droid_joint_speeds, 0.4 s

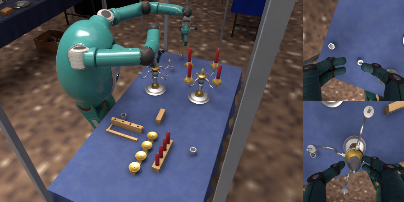R joints 98 19 -73 93 -90 89 34, 362 99 975, 2 1 -100, -50 -87 -2, 40, tips 0 -29 145, 12 28 146, -12 29 146. L joints 76 66 -60 70 -91 92 -63, 545 389 966, 0 0 -100, 12 -99 0, 30, tips 0 24 129, 12 -23 130, -12 -23 130. Torso joints 486. Base. Camera 516 -1295 1883, -10 75 -66, 99 12 -2

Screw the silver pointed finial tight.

[0.00, 0.01, 0.00, 0.02, 0.01, 0.00, -2.01, 0.68, 0.000, 0.000, 0.000, 0.000, 0.000, 0.000, 0.000, 0.000, 0.000, 0.00, 0.00, 0.00, 0.00, 0.00, 0.00, 0.00, 0.76, 0.000, 0.000, 0.000, 0.000, 0.000, 0.000, 0.000, 0.000, 0.000, 0.000, 0.000, 0.000, 0.000]
